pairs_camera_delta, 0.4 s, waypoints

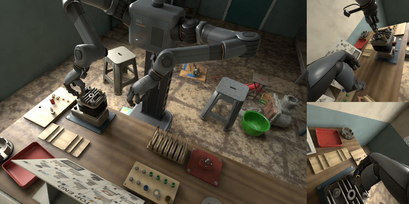R -354 -42 869, 11 68 73, -99 9 6, 11, tips 18 31 123, 24 55 123, 6 63 125, -14 43 56. L -65 -9 817, -9 68 72, 86 -31 40, 47, tips 17 -15 124, 26 -78 125, 6 -78 125, -13 -40 66. Base. Camera 832, 9 -69 -72

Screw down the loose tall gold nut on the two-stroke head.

R: position x=+2 y=-1 z=+1 rotation rx=+5.3 ry=-37.6 rz=-39.5 grip=+10 thumb thumb_x=-2 thumb_y=-3 thumb_z=+0 index index_x=+1 index_y=+10 index_z=+2 middle middle_x=+0 middle_y=+2 middle_z=+0 ring ring_x=+0 ring_y=-2 ring_z=+9 | L: position x=-1 y=+0 z=+0 rotation rx=-0.1 ry=+0.0 rz=+0.0 grip=+1 thumb thumb_x=+0 thumb_y=+0 thumb_z=+0 index index_x=+0 index_y=-1 index_z=+0 middle middle_x=+0 middle_y=+0 middle_z=+0 ring ring_x=+0 ring_y=+0 ring_z=-1 | base forward=+0 left=+0 turn_left=+0.0
